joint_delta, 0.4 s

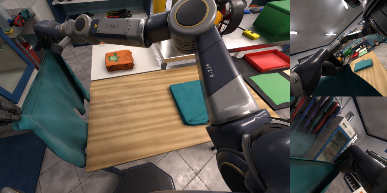R joints -10 109 -119 51 -4 8 126, 629 261 1175, 32 56 -76, 38 66 65, 0, tips 14 41 125, 22 52 126, 4 52 126, -12 47 122, -27 49 109. L joints 73 42 -17 104 131 -109 -34, 312 265 1176, 20 -72 -66, -17 64 -75, 0, tips 14 -40 125, 22 -52 126, 3 -50 126, -12 -46 122, -28 -49 109. Torso joints 589. Base. Camera 116 -24 1441, 57 -12 -81, -22 -98 0

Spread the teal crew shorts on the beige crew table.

R502500502502500499498500t505534483i497479490m501489494l500500500 L500500500501501501502500t505465483i497521490m502509495r500499500l500499500 B500500500
